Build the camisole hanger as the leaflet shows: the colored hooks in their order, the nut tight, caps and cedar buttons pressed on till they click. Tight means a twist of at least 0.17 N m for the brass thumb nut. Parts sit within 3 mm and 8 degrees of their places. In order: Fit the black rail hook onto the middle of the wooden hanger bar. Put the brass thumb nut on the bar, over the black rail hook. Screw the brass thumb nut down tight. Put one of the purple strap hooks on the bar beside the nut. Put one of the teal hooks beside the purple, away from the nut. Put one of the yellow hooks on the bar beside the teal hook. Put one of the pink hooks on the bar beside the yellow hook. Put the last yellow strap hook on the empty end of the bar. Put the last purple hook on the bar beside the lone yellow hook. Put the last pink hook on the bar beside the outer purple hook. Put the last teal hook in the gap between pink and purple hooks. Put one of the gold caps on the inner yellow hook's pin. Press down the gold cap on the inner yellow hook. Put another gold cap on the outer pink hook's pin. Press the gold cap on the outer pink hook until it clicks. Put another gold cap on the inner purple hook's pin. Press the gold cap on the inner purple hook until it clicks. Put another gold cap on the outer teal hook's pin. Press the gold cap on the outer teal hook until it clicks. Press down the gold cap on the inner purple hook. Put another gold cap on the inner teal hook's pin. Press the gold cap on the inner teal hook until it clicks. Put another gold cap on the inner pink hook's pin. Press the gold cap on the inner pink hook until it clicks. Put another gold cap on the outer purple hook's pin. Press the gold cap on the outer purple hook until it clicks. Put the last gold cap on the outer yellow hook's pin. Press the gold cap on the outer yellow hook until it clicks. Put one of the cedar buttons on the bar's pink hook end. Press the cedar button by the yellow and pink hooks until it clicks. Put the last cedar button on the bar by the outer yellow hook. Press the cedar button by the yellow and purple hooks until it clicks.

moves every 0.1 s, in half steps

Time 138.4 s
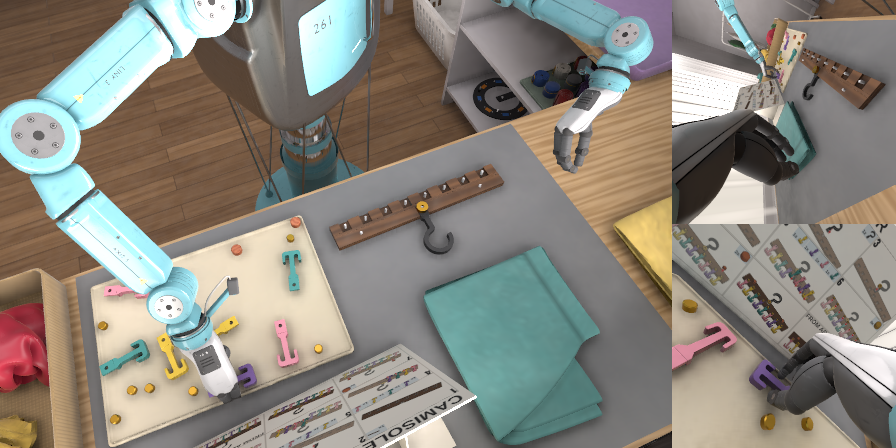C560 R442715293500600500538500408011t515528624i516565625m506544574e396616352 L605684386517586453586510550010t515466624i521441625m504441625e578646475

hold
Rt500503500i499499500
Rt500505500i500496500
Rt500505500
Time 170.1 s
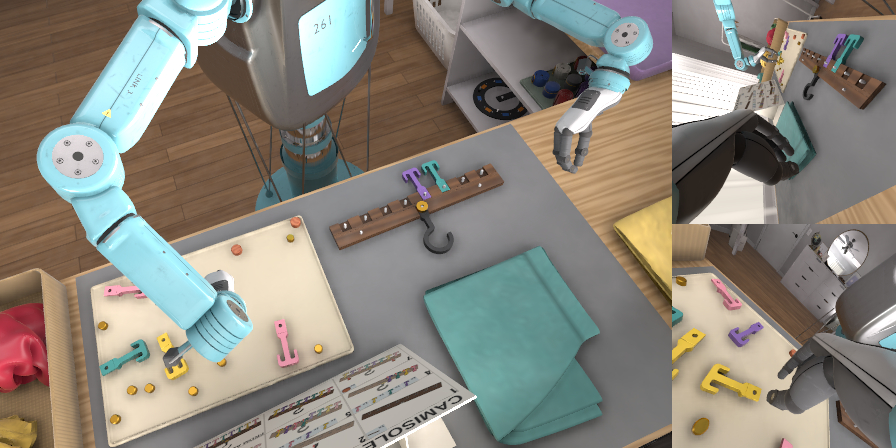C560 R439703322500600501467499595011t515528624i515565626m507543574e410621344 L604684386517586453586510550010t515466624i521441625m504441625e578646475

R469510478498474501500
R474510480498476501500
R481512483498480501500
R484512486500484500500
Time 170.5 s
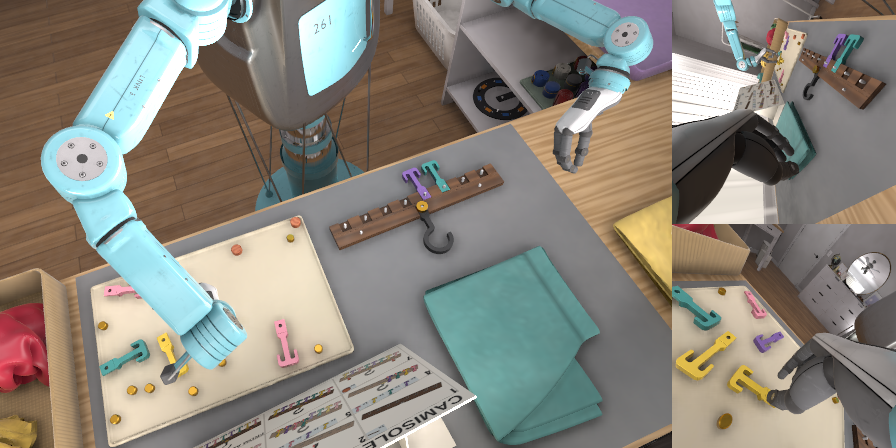C560 R434705318500600500451500587011t515528624i515565626m507543574e411622344 L604684386517586453586510550010t515466624i521441625m504441625e578646475

R487510489500490500500
R490510493500494500500
R492510494
R495510495498498501500
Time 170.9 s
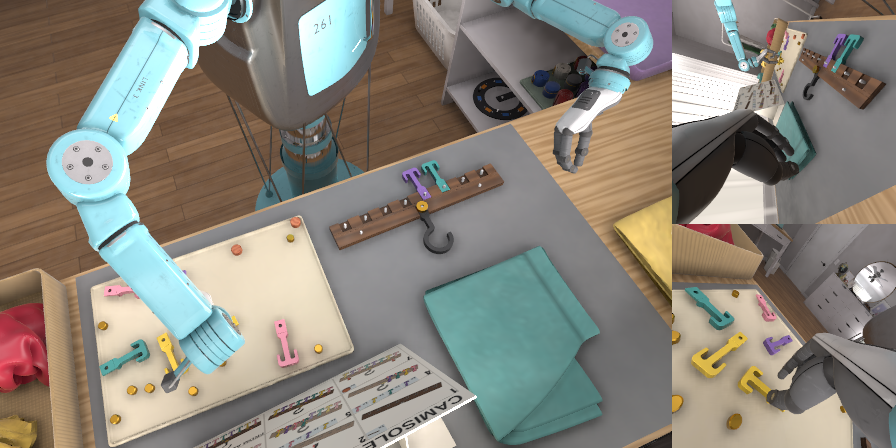C560 R431707316500600501447500585011t515528624i515565626m507543574e412623344 L604684386517586453586510550010t515466624i521441625m504441625e578646475

R497508497
R498506499
R500506500
hold
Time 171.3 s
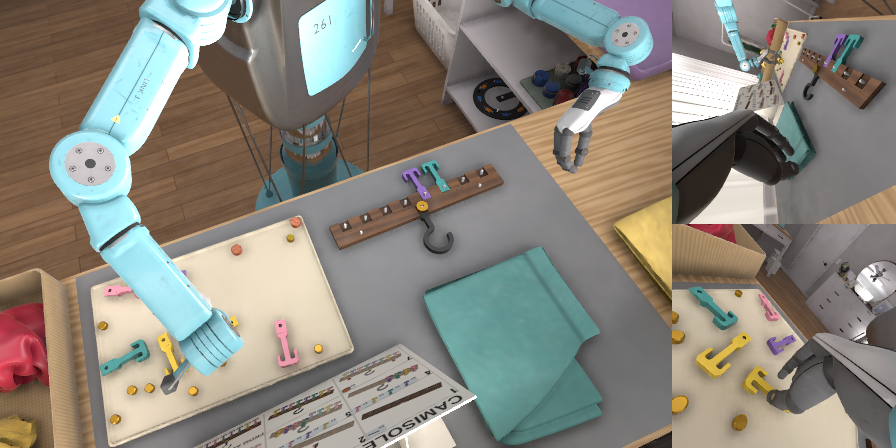C560 R431709315500600500446500584011t515528624i515565626m507543574e412624344 L604684386517586453586510550010t515466624i521441625m504441625e578646475

R500500500
hold
hold
R500504500
R500508500
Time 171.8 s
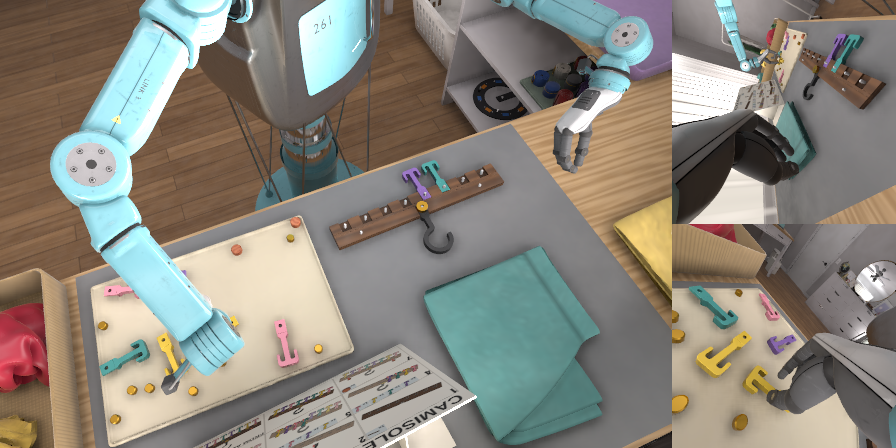C560 R431709315500600500446500584011t515528624i515565626m507543574e412624344 L604684386517586453586510550010t515466624i521441625m504441625e578646475

R500512500
R500514500
R500516500
R500516500
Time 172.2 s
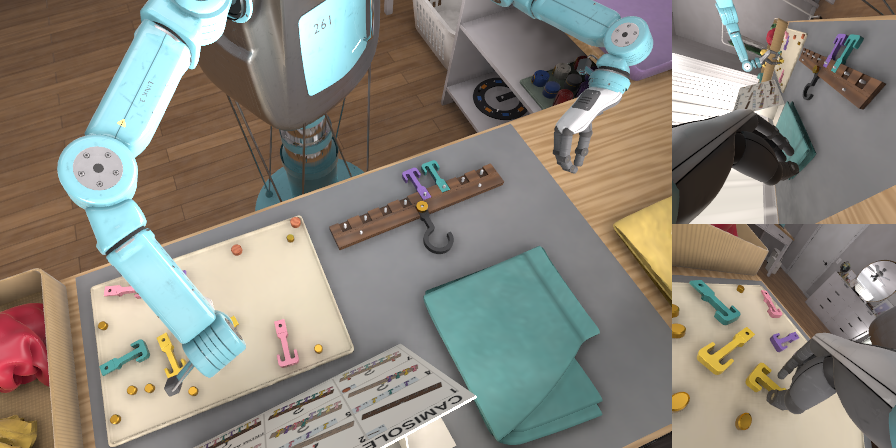C560 R431712315500600500446500584011t515528624i515565626m507543574e413625343 L604684386517586453586510550010t515466624i521441625m504441625e578646475

R501516502
R501514502
R500508500
hold
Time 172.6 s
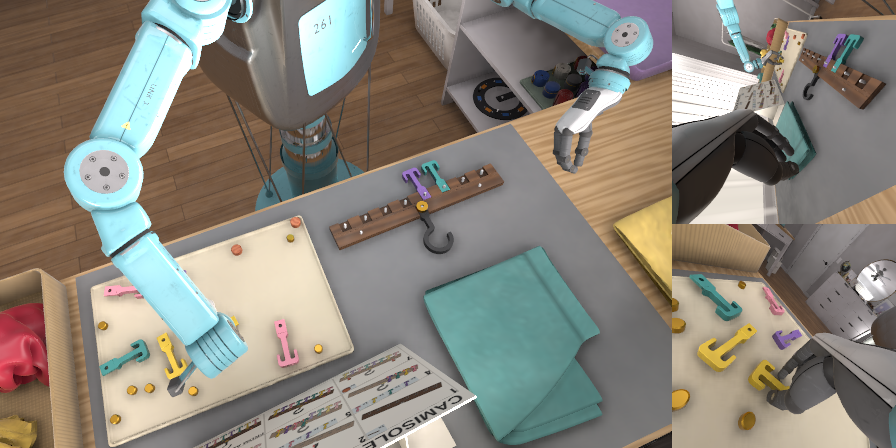C560 R431715316500600500446500584011t515528624i515565626m507543574e415627343 L604684386517586453586510550010t515466624i521441625m504441625e578646475

hold
Rt500503500i500496500
Rt500505500i501494500
Rt500505500i501493500
Rt500505500i501493500
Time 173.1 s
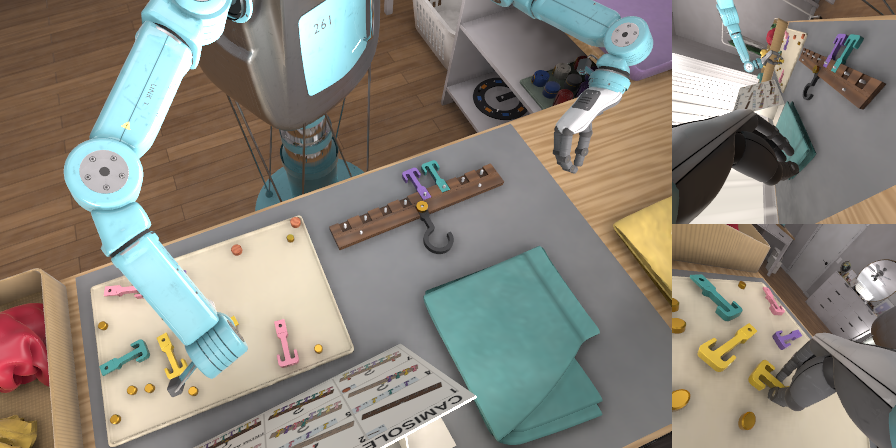C560 R431715316500600500446500584004t515533624i516559626m507543574e415627343 L604684386517586453586510550010t515466624i521441625m504441625e578646475

Rt500505500i501494500
Rt500505500i501493500
Rt500504499i501494498
Rt501512495i502486494m500500498
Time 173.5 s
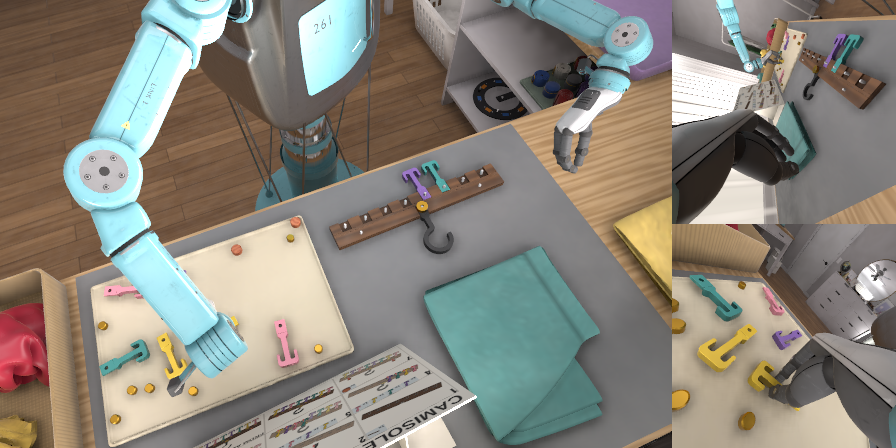C560 R431714316500600500446500584000t515534625i517556627m507543574e414627343 L604684386517586453586510550010t515466624i521441625m504441625e578646475

R500502500t502521491i503479490m500500497
Rt503524490i504478489m500500497
Ri503478490m500500497
Rm500500497
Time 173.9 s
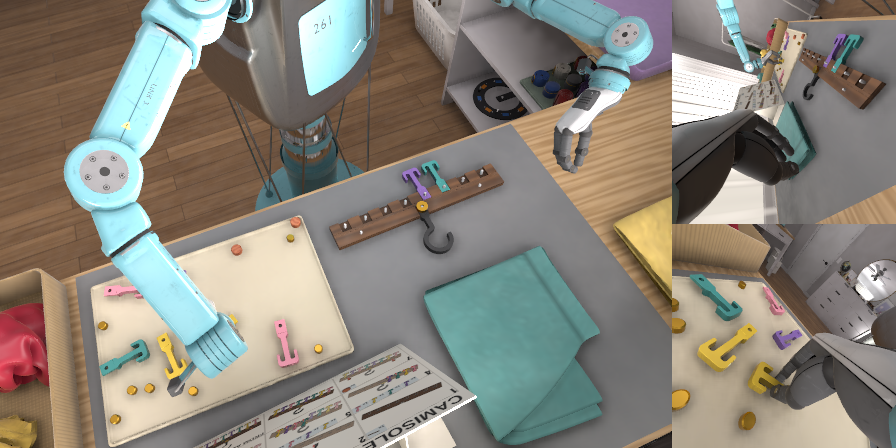C560 R431715316500600500446500584000t514536624i517554625m507543570e415627343 L604684386517586453586510550010t515466624i521441625m504441625e578646475

R500496500m500500497
R500492500i504477489m500500497
R502488501
R503488503m500500497
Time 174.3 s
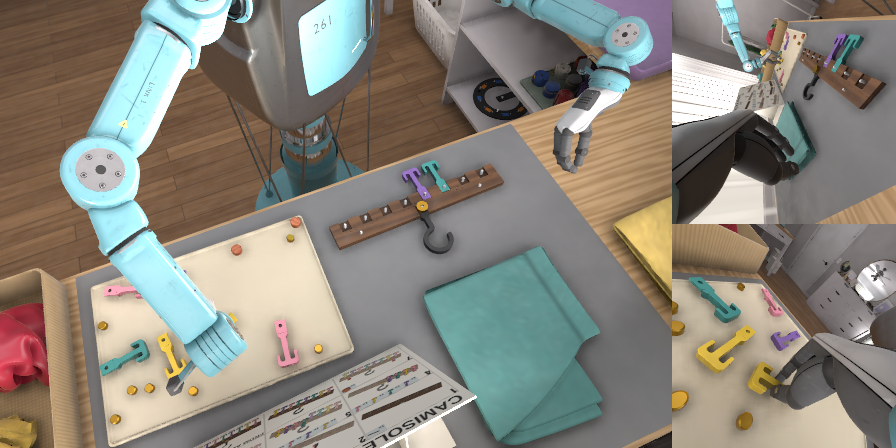C560 R431713316500600500446500584000t514536624i517555626m507543567e414626343 L604684386517586453586510550010t515466624i521441625m504441625e578646475

R505488503
R507488504t505522491m500500497
R510486507502502501500
R511486509502506501500
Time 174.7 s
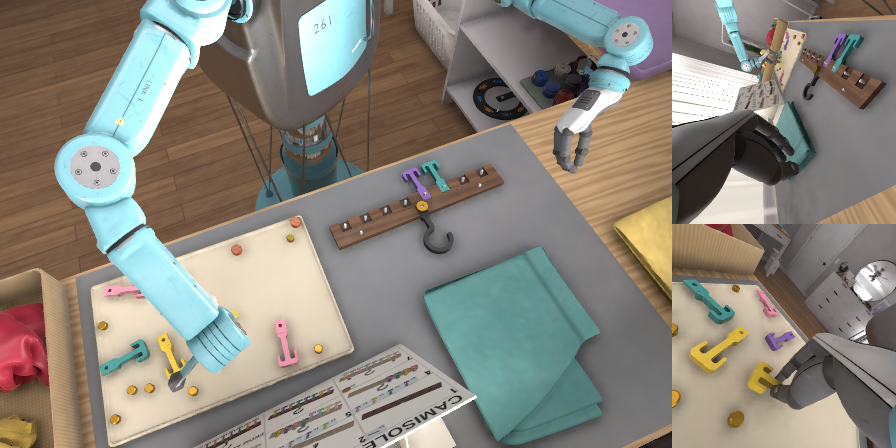C560 R433710317500600500447499585000t515536624i517555626m507543564e413625344 L604684386517586453586510550010t515466624i521441625m504441625e578646475

R516486512500510500500m500501499
R519484515500512500500
R524484518500516500500
R529484521502520499500
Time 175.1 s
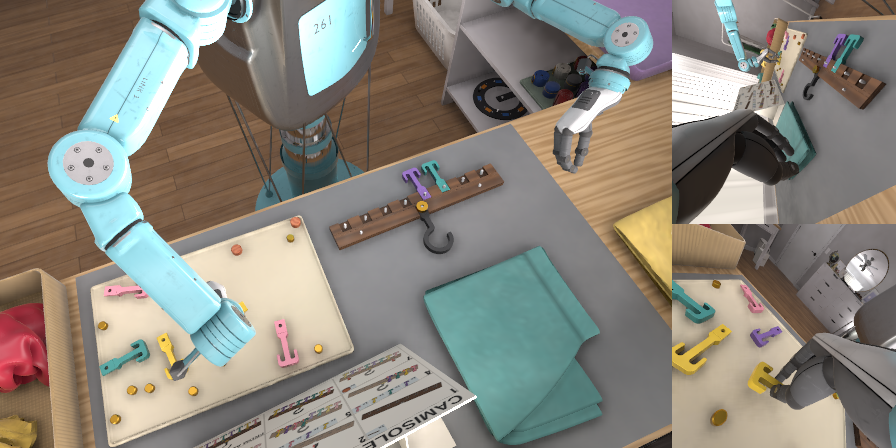C560 R437707320500600500456500590000t515536624i517555626m507544563e412624344 L604684386517586453586510550010t515466624i521441625m504441625e578646475

R532484524502524499500
R535484528500526500500
R540486530500526500500
R545486533502526499500
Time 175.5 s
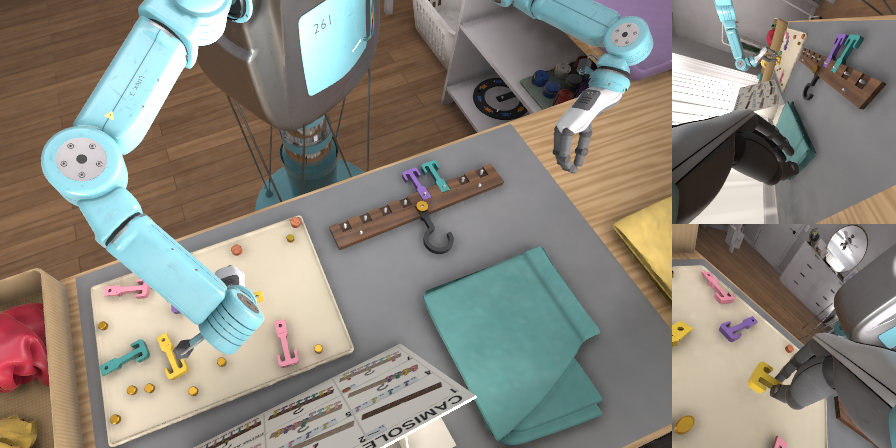C560 R444704326500600500472500596000t515536624i517555626m507544563e410622344 L604684386517586453586510550010t515466624i521441625m504441625e578646475

R550486536501526498500
R553486539501526498500
R558488544502526499500
R563490547502528499500e507494496
